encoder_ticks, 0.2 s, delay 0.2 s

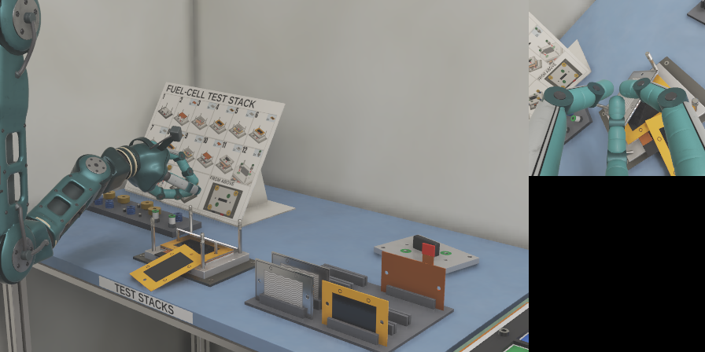R joints -39 -12 119 126 19 30, 477 204 159, 84 12 -52, -41 -48 -77, 8, tips 0 -13 152, 11 6 152, -10 6 152. Torso joints 745. Base. Camera -216 -1256 641, 49 83 -27, 86 -51 0
1602,1911,3403,3477,2263,2395,8,0,-13,152,11,6,152,-10,6,152,745,0,0,2048

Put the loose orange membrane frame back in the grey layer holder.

1658,1871,3355,3326,2046,2470,17,0,-16,152,14,9,152,-14,8,153,745,0,0,2048
